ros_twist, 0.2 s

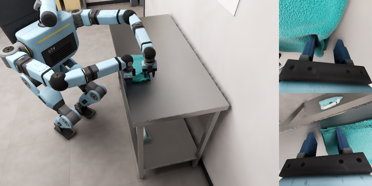R 668 62 925, -1 2 -100, -61 79 2, 48. L 755 182 933, 0 0 -100, 80 60 0, 46. Camera 1281 -736 1887, -37 57 -73, 84 54 -1

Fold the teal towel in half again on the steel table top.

right_twist: {linear: {x: 0.004, y: -0.004, z: 0.023}, angular: {x: 0.00, y: 0.00, z: 0.00}}
right_gripper: {position: 0.048}
left_twist: {linear: {x: -0.001, y: 0.001, z: 0.076}, angular: {x: 0.00, y: 0.00, z: 0.00}}
left_gripper: {position: 0.046}
